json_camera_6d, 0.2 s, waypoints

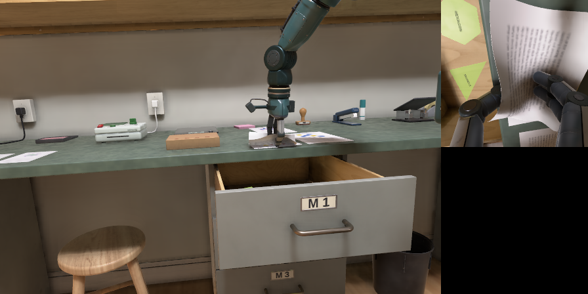R 159 -13 780, 2 96 29, -9 -29 95, 18, tips 0 -5 120, 10 27 123, -10 29 123. Camera 336, -5 -98 -18
{"arm": {"position": [0.159, -0.013, 0.780], "rotation": [-0.996, 0.043, -0.084, -0.093, -0.290, 0.953], "gripper": 0.018, "thumb": [0.000, -0.005, 0.120], "index": [0.010, 0.027, 0.123], "middle": [-0.010, 0.029, 0.123]}}

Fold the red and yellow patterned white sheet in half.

{"arm": {"position": [0.160, -0.009, 0.781], "rotation": [-0.996, 0.043, -0.084, -0.092, -0.289, 0.953], "gripper": 0.027, "thumb": [0.000, -0.013, 0.123], "index": [0.010, 0.027, 0.123], "middle": [-0.010, 0.029, 0.123]}}
